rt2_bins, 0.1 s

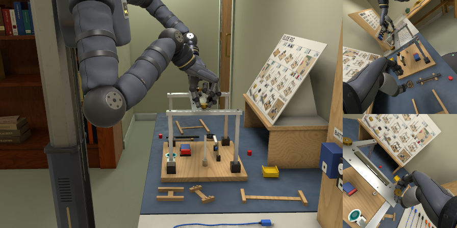R 363 -117 1077, 0 0 -100, 98 22 0, 17, tips 14 31 124, 24 62 126, 6 63 125, -10 43 56, -22 42 51. L 358 261 1042, 2 -14 -99, -14 98 -14, 33, tips 15 -23 124, 23 -70 125, 6 -71 125, -10 -40 66, -22 -39 59. Base. Camera 251 -1112 1362, 1 95 -30, 100 -2 -2

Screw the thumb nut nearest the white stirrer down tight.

0 128 128 128 128 128 102 249 128 128 128 128 128 128 128 128 128 128 128 128 128 128 128 128 128 128 128 128 128 168 128 128 128 128 128 128 128 128 128 128 128 128 128 128 128 128 128 128
